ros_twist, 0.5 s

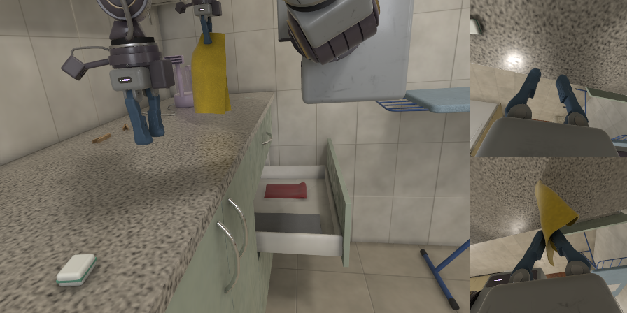R 351 -256 1152, 0 0 -100, 1 -100 0, 3. L 297 270 1015, 0 0 -100, 0 -100 0, 25. Base. Camera 72 664 1115, 23 -92 -33, -97 -21 -9

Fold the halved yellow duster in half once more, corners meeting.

right_twist: {linear: {x: 0.000, y: 0.000, z: 0.000}, angular: {x: 0.00, y: 0.00, z: 0.00}}
right_gripper: {position: 0.005}
left_twist: {linear: {x: 0.000, y: 0.000, z: 0.000}, angular: {x: 0.00, y: 0.00, z: 0.00}}
left_gripper: {position: 0.025}
cmd_vel: {linear: {x: 0.000, y: 0.000}, angular: {z: 0.000}}
